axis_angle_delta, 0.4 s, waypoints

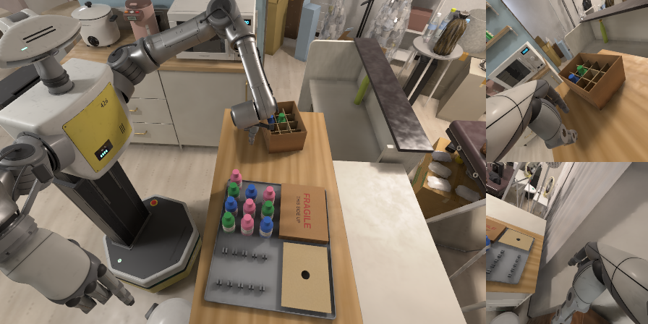R 474 -407 430, 0 0 -100, 98 -20 0, 71, tips 9 -10 133, 17 108 136, 6 47 81, -11 43 72. L 558 254 155, 1 1 -100, 14 -99 -1, 23, tips 14 -23 134, 17 -78 136, 7 -47 80, -11 -44 71. Base. Camera 737 -447 900, -19 59 -78, 95 30 0

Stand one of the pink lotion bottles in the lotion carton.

right position: 0.0 0.0 0.0; rotation: 0.98 -0.17 0.12 0.1; gripper: 7.2; thumb: 0.0 0.0 0.0; index: 0.0 0.5 -0.1; middle: 0.0 0.0 0.1; ring: 0.0 0.0 0.0
left position: -2.3 -15.7 -1.3; rotation: -0.80 0.58 -0.15 0.4; gripper: 2.3; thumb: 0.1 0.0 0.0; index: 0.0 0.0 0.0; middle: 0.0 0.0 -0.1; ring: 0.0 0.0 -0.1
base: 0.0 0.0 0.0
